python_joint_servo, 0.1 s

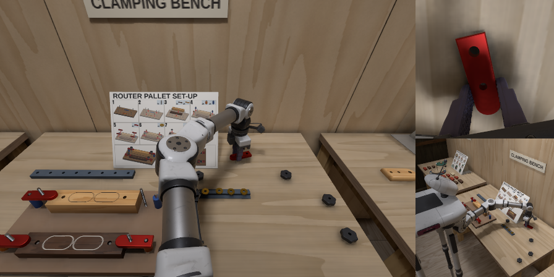R joints -17 94 101 56 81 83 34, 899 -125 15, 1 0 -100, -95 -30 -1, 30. Torso joints 555. Base. Head 0 37. Camera 257 0 581, 80 0 -60, 0 -100 0
arm.servo_j([-0.293, 1.641, 1.757, 0.978, 1.409, 1.448, 0.593])
arm.gripper.move(0.030)
torso.move(0.555)
base.move(0.000, 0.000, 0.000)
head.move(0.000, 0.640)

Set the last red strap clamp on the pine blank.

arm.servo_j([-0.296, 1.681, 1.736, 0.981, 1.389, 1.487, 0.594])
arm.gripper.move(0.000)
head.move(-0.002, 0.640)
